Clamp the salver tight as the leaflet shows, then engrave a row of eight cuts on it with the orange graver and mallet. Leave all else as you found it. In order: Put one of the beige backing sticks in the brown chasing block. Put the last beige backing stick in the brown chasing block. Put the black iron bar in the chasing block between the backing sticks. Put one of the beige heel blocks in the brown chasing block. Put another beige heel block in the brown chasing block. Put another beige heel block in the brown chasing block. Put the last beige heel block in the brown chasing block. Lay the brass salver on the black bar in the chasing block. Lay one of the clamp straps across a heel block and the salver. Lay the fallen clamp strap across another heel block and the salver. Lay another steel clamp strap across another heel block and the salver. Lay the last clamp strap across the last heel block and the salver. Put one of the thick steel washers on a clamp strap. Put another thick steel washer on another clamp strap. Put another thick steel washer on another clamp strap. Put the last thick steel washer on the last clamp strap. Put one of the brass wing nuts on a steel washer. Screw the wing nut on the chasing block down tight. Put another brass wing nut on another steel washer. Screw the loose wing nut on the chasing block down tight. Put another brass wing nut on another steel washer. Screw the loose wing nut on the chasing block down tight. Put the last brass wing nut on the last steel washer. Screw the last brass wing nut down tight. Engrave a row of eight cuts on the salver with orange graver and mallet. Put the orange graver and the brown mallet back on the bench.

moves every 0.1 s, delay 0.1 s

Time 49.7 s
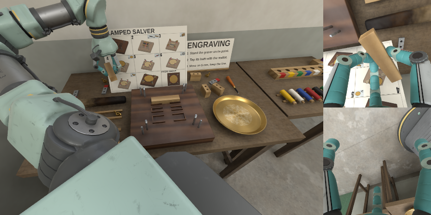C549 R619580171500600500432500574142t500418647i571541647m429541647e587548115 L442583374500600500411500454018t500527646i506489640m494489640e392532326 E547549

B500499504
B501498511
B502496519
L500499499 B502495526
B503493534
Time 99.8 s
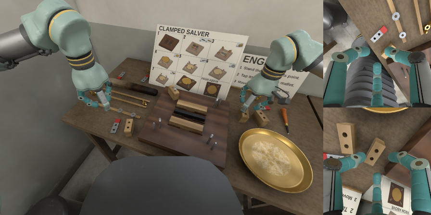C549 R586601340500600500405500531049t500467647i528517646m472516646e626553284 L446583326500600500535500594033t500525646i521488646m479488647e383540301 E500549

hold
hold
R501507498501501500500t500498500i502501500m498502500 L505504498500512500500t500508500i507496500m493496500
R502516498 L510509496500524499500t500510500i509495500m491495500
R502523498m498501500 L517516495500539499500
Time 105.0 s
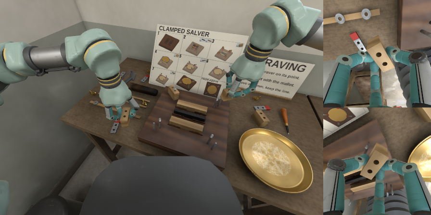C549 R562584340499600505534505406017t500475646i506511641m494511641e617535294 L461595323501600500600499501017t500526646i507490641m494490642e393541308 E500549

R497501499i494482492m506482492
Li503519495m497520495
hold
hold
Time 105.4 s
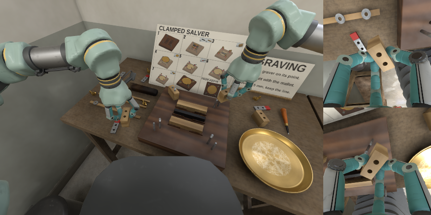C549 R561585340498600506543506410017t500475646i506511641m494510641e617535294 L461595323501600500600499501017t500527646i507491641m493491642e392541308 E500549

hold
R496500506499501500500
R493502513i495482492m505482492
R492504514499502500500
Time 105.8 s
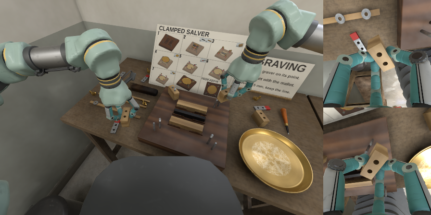C549 R560586341498600505542506410017t500475646i506511641m494510641e615535295 L461595323501600500600499501017t500527646i507491641m493491642e392541308 E500549

R494506511499501500500 Lt500471485i503518496m497519496
R497507505
R499507501t500526487i496481493m504482493
R499505499
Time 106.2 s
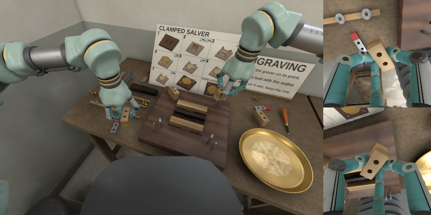C549 R559588345498600504541505409017t500475646i506510641m494510641e614536297 L461595322501600500600499501017t500527646i507491642m493491642e393541308 E500549

hold
hold
hold
hold
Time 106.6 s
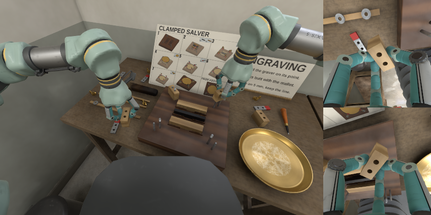C549 R558589345498600504541505409017t500474646i506510641m494510641e614537298 L461595322501600500600499501017t500527646i507491642m493491642e392541308 E500549

R500503499i497481493m503481493
R500509499501501500500
R500518499
R500524499
R500527499
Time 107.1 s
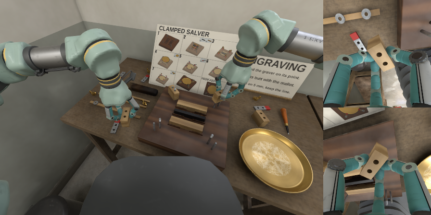C549 R558593345498600505541505409017t500474646i506510641m493510641e614540298 L461595323501600500600499501017t500527646i507491642m493491642e392541308 E500549

R500526499
R500522499
R500516499i498481494m502481494
R500509499
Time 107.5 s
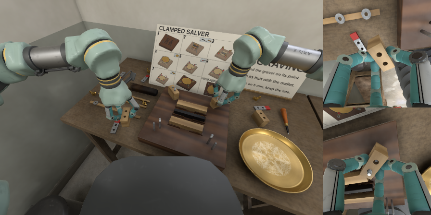C549 R559602345498600505541505409017t500474646i506510641m493510641e615545298 L461595323501600500600499501017t500527646i507491642m493491642e392541308 E500549

hold
Li504518497m496519496
hold
hold
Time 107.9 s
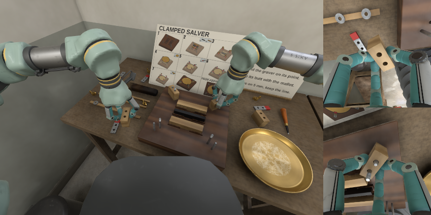C549 R559603345498600505540506409017t500474646i506510641m493510641e615545298 L461595323501600500600499501017t500527646i507491642m493491642e393541308 E500549

Rt500514494i498491497m502492497 L508495500500510500500
Rt500499500i499500500m501500500 L517491501500521499500
Rt500498500i501501500m499501500 L528486502499534498500
R500498499t500498500i503501500m497501500 L535484503498542498500
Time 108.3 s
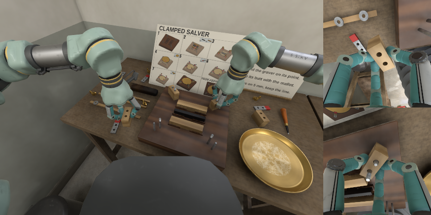C549 R559603345498600505540506409019t500472647i507511642m493511642e615545298 L465593323501600500599499487017t500527646i507491642m493491642e396539310 E500549

R499488499t500497500i504501500m496501500 L539482504498547498500
R500476499t500493500i513505502m487505502 L540481504498549498500
R501463498500498500500t500493500i516505504m482506504 L540481503498549498500
R505455497500494499500t500498500i515504504m485504504 L539482502498548498500
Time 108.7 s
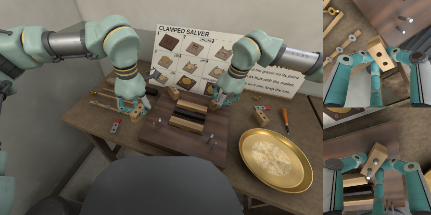C549 R559599345498600505541506409033t500467647i514514643m485514643e614542297 L477588324502600496579496439017t500527646i507491642m493491642e408532315 E500549

R513445495499486499500t500502500i510502503 L532488502498540499500
R522438494499477499500m496500501 L524495501499530499500
R533435491499470499500 L513500500499518499500
R542438489499466499500i502500500
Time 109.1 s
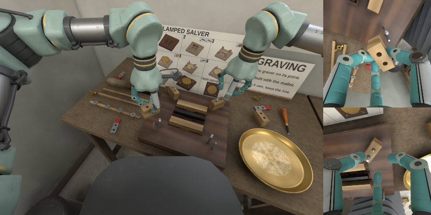C549 R564582344498600504556505417048t500467647i527516646m473516646e616530293 L488585325501600493546494411017t500527646i507491642m493491642e418528317 E500549

R553453485498465499500m499500501 L501500499
R563471483498464498500
R567498483499463498500
R565520484499462498500
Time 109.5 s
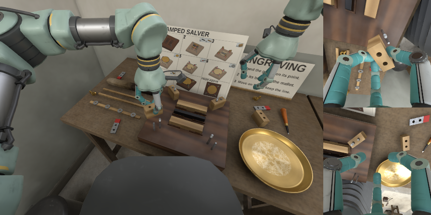C549 R582568340498600502584503445049t500467647i528516646m472516647e624524281 L489585325501600493541493409017t500527646i507491642m493491642e419528318 E500549

R553543486499463498500
R541557489499464498500
R531564491500467498500
R525563492500470498500
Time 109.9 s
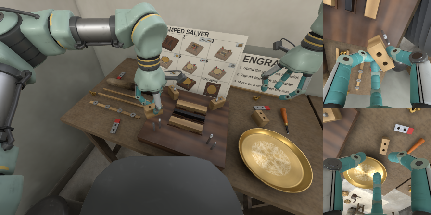C549 R599582336499600500599501484049t500467647i528516646m472516647e631532272 L488585325501600493541493409017t500527646i507491642m493491642e418528318 E500549

R518553494500479499500
R510540495500487499500 L499498499
R504524497
hold
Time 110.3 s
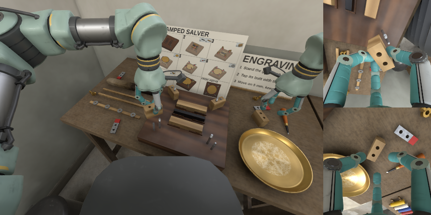C549 R605599334500600499600500507049t500467647i528516646m472516647e633539270 L488585325501600493541493409017t500527646i507491642m493491642e418528318 E500549

hold
hold
hold
R498507499t500498500i502501500m498501500 L502500493501500501500e503504502
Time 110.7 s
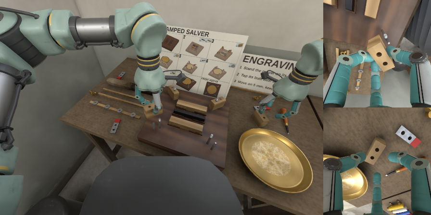C549 R605601334500600500600500508049t500467647i528516646m472516647e633540269 L488585326501600493542493409017t500527646i507491642m493491642e418528318 E500549

R497515499 L505502487
R497523499501500501500 L507503484502500500500
R498524499 L507503485
R499521498 L505503489
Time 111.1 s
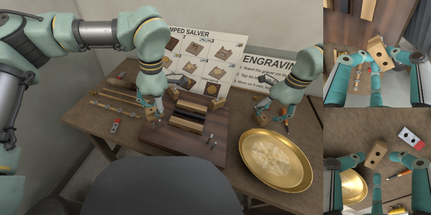C549 R605608334500600500600500508053t500465647i530517646m470517647e634542270 L490586322501600495542495409017t500527646i507491642m493491642e420530318 E500549

R499516498500500500500 L502505493
R499510499 L500506497
L499507498
L499505499
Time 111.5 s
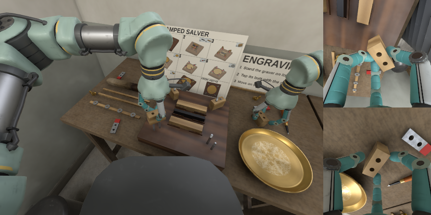C549 R605612334500600500600500509053t500465647i530517646m470517647e634544270 L491588320501600495542495409017t500527646i507491642m493491642e420531319 E500549

hold
hold
hold
Rt500504500i497498500m505497500 L499503499
Rt500512500i490494500m511493500 L499509499
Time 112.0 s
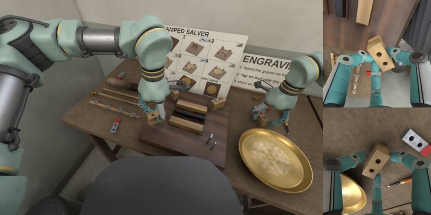C549 R605613334500600500600500509053t500465647i530517646m470517647e634544270 L491589320501600495542495409017t500527646i507491642m493491642e420532319 E500549

Rt500512500i490494500m511493500 L499517499
R499497499t500511500i490494500m506497499 L499524499
R499489499t500500499i495497500m501500499 L498527499
R499479499t500499499i495496500 L498528499
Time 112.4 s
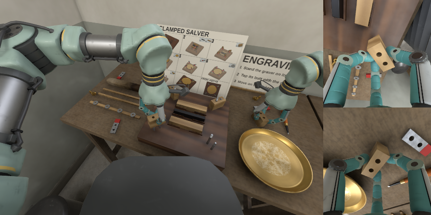C549 R605612334500600500600500508034t500475648i521513647m479513647e634544270 L491595320501600495542495409017t500527646i507491642m493491642e420536320 E500549

R499464499t500512496i490493495m512491495 L499522499
R499453499t500522491i481488488m522486488 L499516498
R499446498t500529486i475484482m529482481 L499509498
R498445498i481483486m520482485
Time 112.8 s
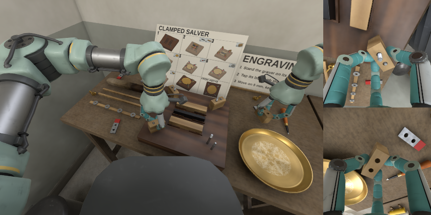C549 R605601334500600500600500509021t500475647i510512643m490512643e633539269 L491603320501600495542495409017t500527646i507491642m493491642e420541320 E500549

R498450499i486484488m514483488
R498459499t500526487i488484489m511483490
R499473499i488484490
R499485499
